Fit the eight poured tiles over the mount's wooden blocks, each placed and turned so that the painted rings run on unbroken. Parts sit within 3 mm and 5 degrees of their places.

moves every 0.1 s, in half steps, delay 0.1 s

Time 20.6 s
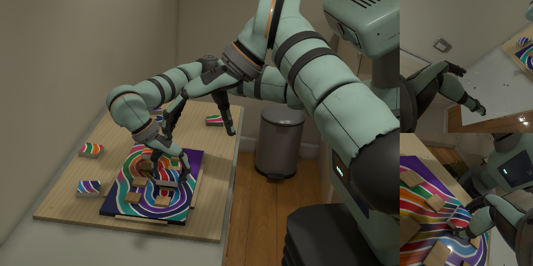C527 R493664510500600500599500488045t513510605i518567605m503567605e515619566 L507593433500600500599500514081t513510603i518411604m503410605e559570370

Rt501523496i500487498
hold
R504498502t501522496
hold
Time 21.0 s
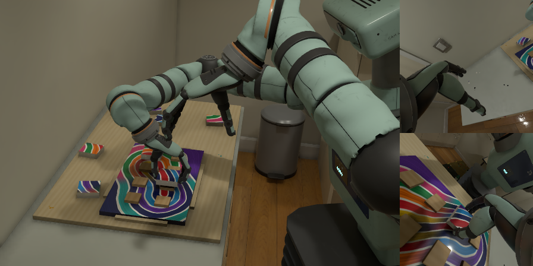C527 R493664510500600500599500488045t513510605i518567605m503567605e515619566 L507593433500600500599500514081t513510603i518411604m503410605e559570370

hold
hold
R502504496500502500500
R504510494
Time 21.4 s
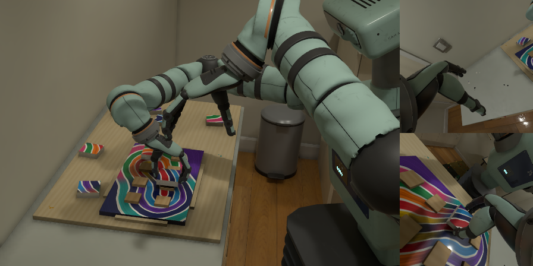C527 R493664510500600500599500488045t513510605i518567605m503567605e515619566 L507593433500600500599500514081t513510603i518411604m503410605e559570370

R506510498
R504506500
hold
R500500500
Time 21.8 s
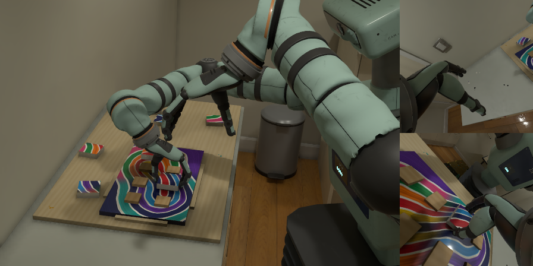C527 R493666510500600500599500488045t513510605i518567605m503567605e515621566 L507593433500600500599500514081t513510603i518411604m503410605e559570370

R498500498
R500500494
R504500494
R506500496
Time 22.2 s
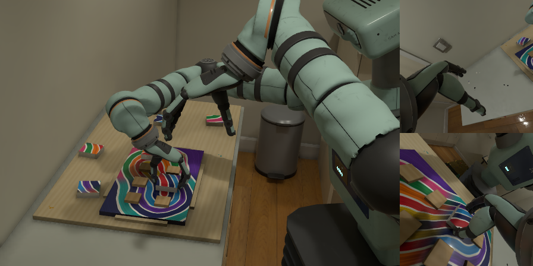C527 R493667509500600500599500487045t513510605i518567605m503567605e515621565 L507593433500600500599500514081t513510603i518411604m503410605e559570370

R506502498
R504504500
R504504500
hold
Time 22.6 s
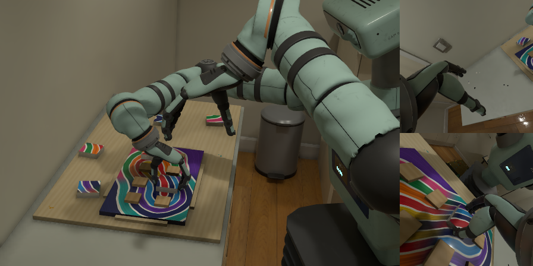C527 R493668509500600500599500488044t513510605i518567605m503567605e515622565 L507593433500600500599500514081t513510603i518411604m503410605e559570370

hold
R504496498t500517498i499491499m500495499
R506494496t500506500i500497500m500498500
Rt500499500i500501500m500501500
R504496498t500499500i500501500
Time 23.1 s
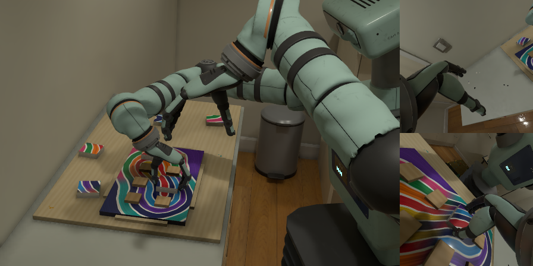C527 R493668509500600500599500487046t513508605i518567605m504567605e515622565 L507593433500600500599500514081t513510603i518411604m503410605e559570370

Rt500499500i500502500m500502500
R502494500t500499500i500503500m500503500
R502490500t500496500i500506500m500506500
R502488498t499496500
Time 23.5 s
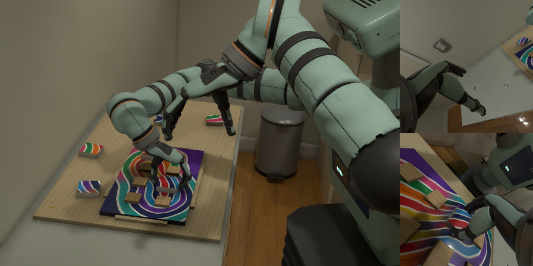C527 R493667509500600500599500488051t514506605i518570605m503570605e515622565 L507593433500600500599500514081t513510603i518411604m503410605e559570370

R502482498t499498500
R502474502
R504466510t500501500
R508464522t500497500i500504500m500504500
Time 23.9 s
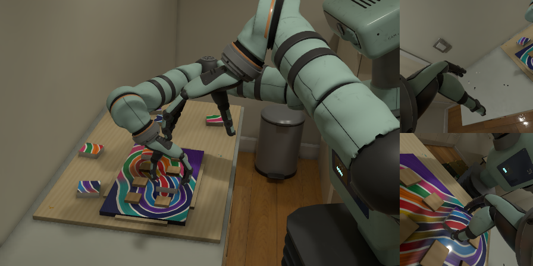C527 R493663509500600500599500488058t513503605i518574605m503574605e515620565 L507593433500600500599500514081t513510603i518411604m503410605e559570370

R517474554500498500500t500496500i500505500m500505500
R528486588500496500500
R536494611500496500500
R540498623502494498500
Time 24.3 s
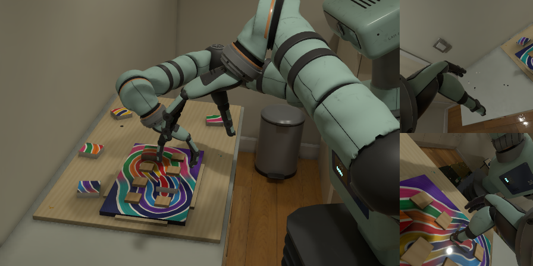C527 R497659524499600500599501489066t513500605i518578605m503578605e520615575 L507593432500600501599500514081t513510603i518411604m503410605e559570369

R542498625502494498500
R542498621500496498500
R546498621502496498500
R548498621502494500500
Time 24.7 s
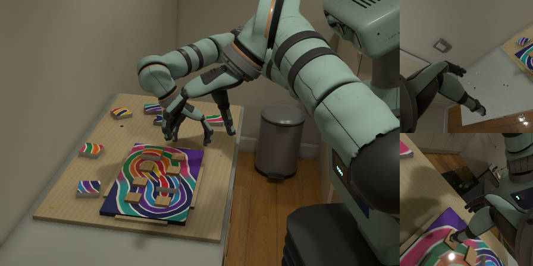C527 R506659551500600499600500493067t513499605i518579605m503579605e537607592 L507593433500600500599500514081t513510603i518411604m503410605e559570369

R544498623502494500500
R542498623502494498500
R540500623502494498500
R540500621502494500500
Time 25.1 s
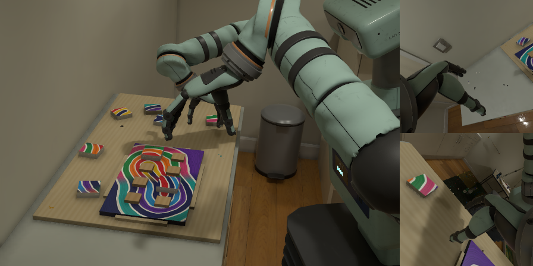C527 R515659579500600499600500497067t513499605i518579605m503579605e555599601 L507593433500600500599500514081t513510603i518411604m503410605e559570369

R538506613
R536514597502496500500
R523518566
R511516534
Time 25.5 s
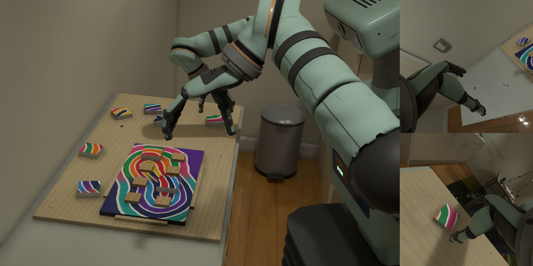C527 R523662602500600499600500500067t513499605i518579605m503579605e566595603 L507593433500600500599500514081t513510603i518411604m503410605e559570370

R504510512
hold
hold
hold
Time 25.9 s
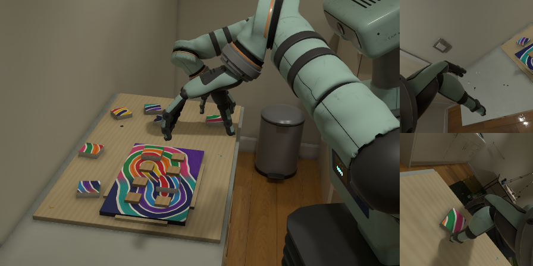C527 R523664605500600500600500500067t513499605i518579605m503579605e567595604 L507593433500600500599500514081t513510603i518411604m503410605e559570369

R502510502
R500524504502498500500
R500526502
R500520500t500502500i500497500m500497500
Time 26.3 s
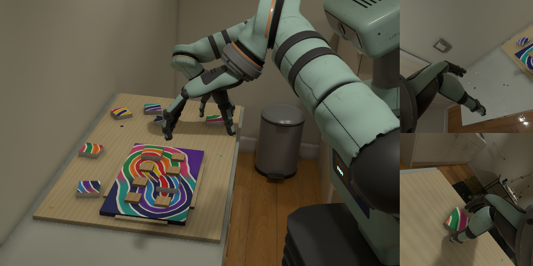C527 R523668606500600500600500501067t513499605i518579605m503579605e566596604 L507593433500600500599500514081t513510603i518411604m503410605e559570370

R502510498t500508500i500492500m500491500
R502502498t500511500i500488500m500488500
R502498498t500511500i500490500m500490500
Rt500503500i500495500m500495500
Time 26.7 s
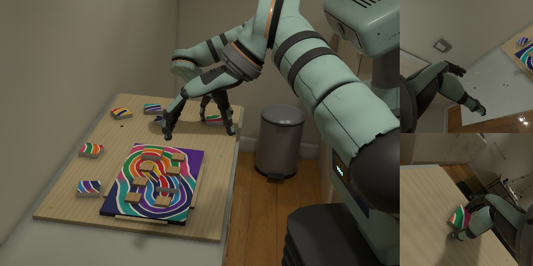C527 R523671606500600500600500501050t513507605i518570605m503570605e564597604 L507593433500600500599500514081t513510603i518411604m503410605e559570370

Rt500499500i500499500m500501500
Rt501516498i499490499m500496499
R504488498t502533493i499480496m500490498
R504476498t504543486i499473492m500485496
R504464498t503539487
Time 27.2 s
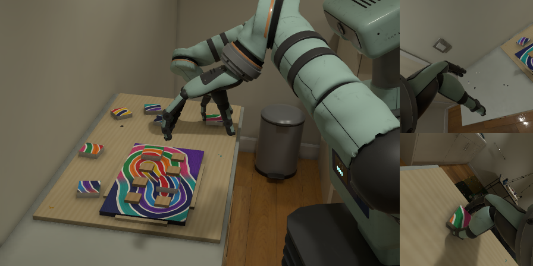C527 R523669606500600501600500501044t513510605i518567605m503568605e565597604 L507593433500600500599500514081t513510603i518411604m503410605e559570370

R504460500t503538488m500485497
R502474500t503532491i500477495m501487497
Rt502526494i500481496m501490498
R502496498t501519497i500487498m501492499
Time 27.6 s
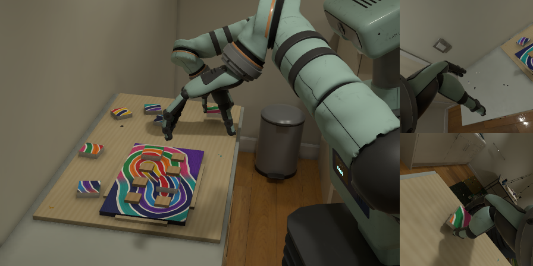C527 R523663606500600501600500501044t513510605i518566605m503567605e567595604 L507593433500600500599500514081t513510603i518411604m503410605e559570370

Rt501514498i499490499m500494499
Rt500511499i499492499m500495499
Rt500508499i499494499m500496499
Rt501510499
R502496496t501516498i500490499m500494499
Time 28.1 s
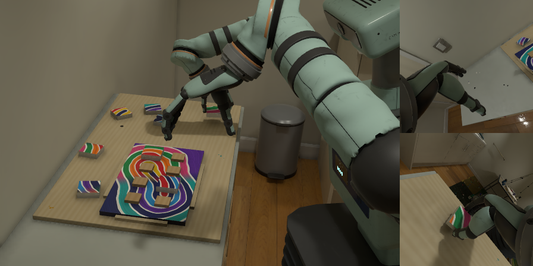C527 R523663606500600500600500501046t513508605i518566605m504567605e567595604 L507593433500600500599500514081t513510603i518411604m503410605e559570370

Rt502525496i500485498m500492499
R502496498t502530494i500482497m500490498
hold
Rt502527494
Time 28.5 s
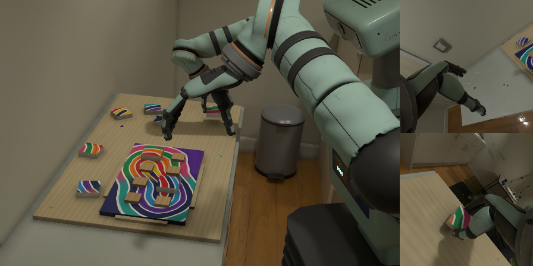C527 R523663606500600500600500501044t513509604i518566605m504566605e567595604 L507593433500600500599500514081t513510603i518411604m503410605e559570370

R500490492500496500500t502525495i499484497m500491498
R496478480500488500500t502522496i499486497m500492498
R485472454500472500500t501520497i499487498
R469474419500448500500t501517498i499489499m500493499
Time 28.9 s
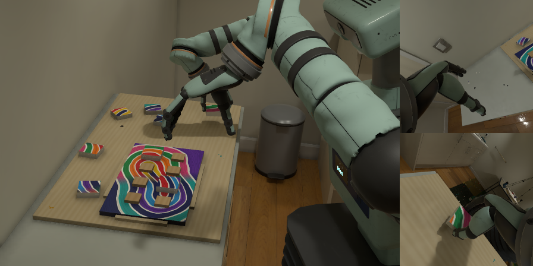C527 R522661602500600500600500509044t513509604i518566605m504566605e567594604 L507593433500600500599500514081t513510603i518411604m503410605e559570370

R456482391500430500500t501516498i500490499m500494499
R452492377498420500500
R450498371498416500500t501515499i500491499e409514466
R452498371498416500500t501515498e403496450
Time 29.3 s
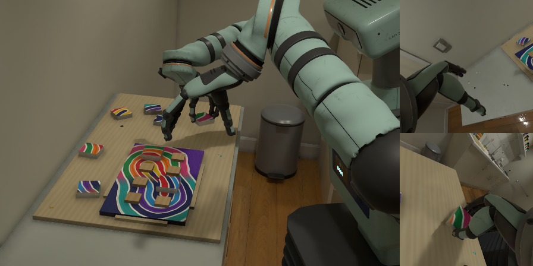C527 R512658578500600500580500560045t513509604i518566606m504567606e556598601 L507593433500600500599500514081t513510603i518411604m503410605e559570370

R454496375500416500500t501517498i499490498e407484440
R454498381500420500500t501520497i499488498m500493498e411474426
R460502401498434500500t501521497i499487498m500492498e431470431
R471512433498454500500t502523496i500486497e453488451
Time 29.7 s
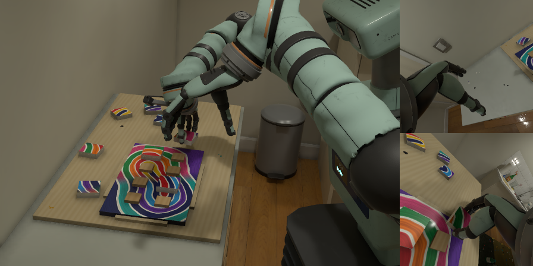C527 R501659551501600501529499596045t513509605i518566605m504566605e535595588 L507593433500600500599500514081t513510603i518411604m503410605e559570370

R485518464498474502500t502524496e472508473
R496516488e488512492
R500510500t501523496e496506498
R502504500498500500500
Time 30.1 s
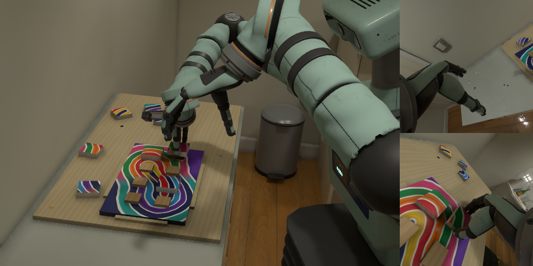C527 R498662544500600501513499599045t513509605i518566605m503566605e528594581 L507593433500600500599500514081t513510603i518411604m503410605e559570370

hold
R502496500
hold
Rt502522497i499487498
hold
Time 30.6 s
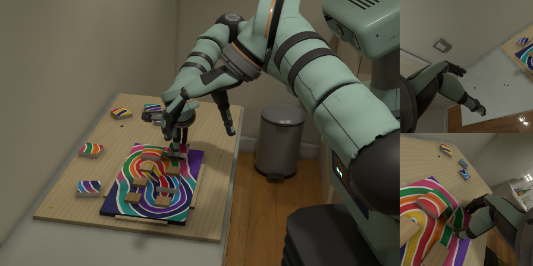C527 R498663544500600500513500599044t513509604i518566605m503566605e528594581 L507593433500600500599500514081t513510603i518411604m503410605e559570370

R502498502
hold
Rt501521497i500487498
hold
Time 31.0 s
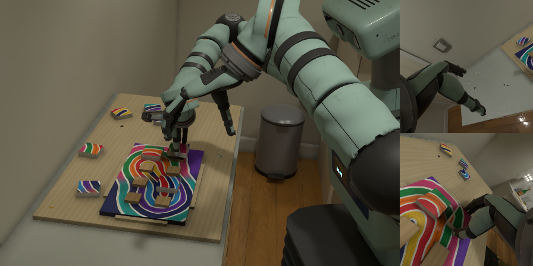C527 R498663545500600500513500599045t513509605i518566605m503566605e528594581 L507593433500600500599500514081t513510603i518411604m503410605e559570370

hold
R502506500500498500500
R502514500
R502512500500498500500
R500506500
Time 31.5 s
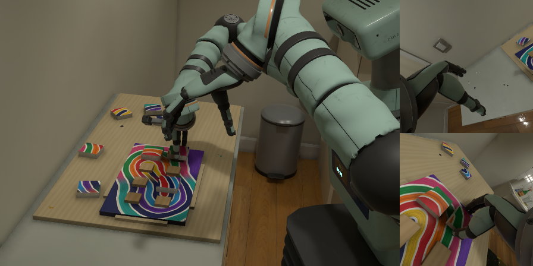C527 R498665545500600500512500599045t513509605i518566605m503566605e528596581 L507593433500600500599500514081t513510603i518411604m503410605e559570370

R500502498
R500502496
R504500496
R506498498
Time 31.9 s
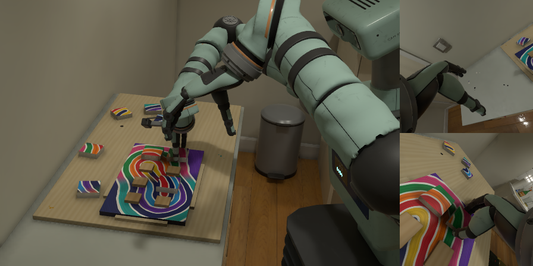C527 R497667544500600500511500599045t513509605i518566605m503566605e527596580 L507593433500600500599500514081t513510603i518411604m503410605e559570370

R504500500
hold
R502502500
R500504498
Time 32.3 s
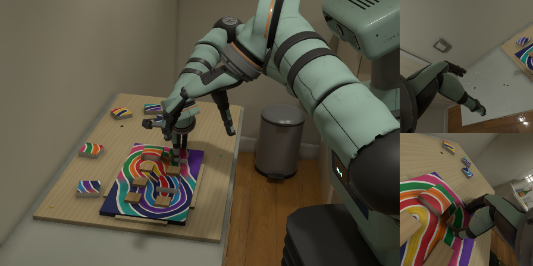C527 R498667544500600500511500599045t513509605i518566605m503566605e527597580 L507593433500600500599500514081t513510603i518411604m503410605e559570370

R500502498
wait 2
R502498498t500510499i500493499m500496499
R502496498t500499500i500499500m500499500
Ri500501500m500501500
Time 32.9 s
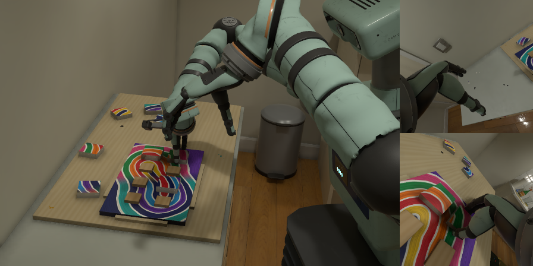C527 R498668544500600500511500599045t513509605i518566605m503567605e527597580 L507593433500600500599500514081t513510603i518411604m503410605e559570370

R502496498t500498500i500501500m500501500
Rt500498500i500502500m500502500
R502494498t500497500i500502500m500503500
R502492498t500496500i500506500m500507500
R502488500t500498500m500505500
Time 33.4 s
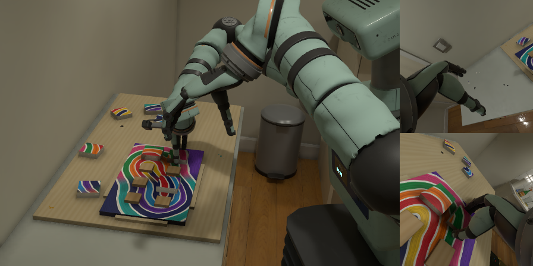C527 R498667544500600500511500599051t513506605i518570605m503570605e527597580 L507593433500600500599500514081t513510603i518411604m503410605e559570370

R502482500
R502474500i500501500
R498468508
R494464522500502500500t500497500i500503500m500503500
